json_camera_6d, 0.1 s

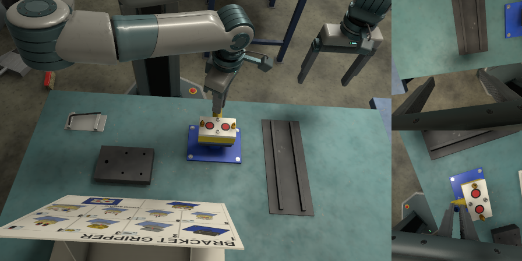R 63 -68 779, -4 51 86, -47 75 -47, 14. L 354 -142 787, -4 51 86, -100 -6 -1, 112. Base. Camera 756, 3 -51 -86
{"right": {"position": [0.063, -0.068, 0.779], "rotation": [0.882, 0.420, -0.212, -0.469, 0.749, -0.468], "gripper": 0.014}, "left": {"position": [0.354, -0.142, 0.787], "rotation": [-0.049, 0.858, -0.512, -0.998, -0.061, -0.006], "gripper": 0.112}, "base": [0.000, 0.000, 0.000]}

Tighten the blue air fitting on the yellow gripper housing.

{"right": {"position": [0.063, -0.068, 0.780], "rotation": [0.484, 0.762, -0.430, -0.874, 0.399, -0.277], "gripper": 0.000}, "left": {"position": [0.354, -0.143, 0.787], "rotation": [-0.049, 0.858, -0.511, -0.998, -0.060, -0.005], "gripper": 0.112}, "base": [0.000, 0.000, 0.000]}
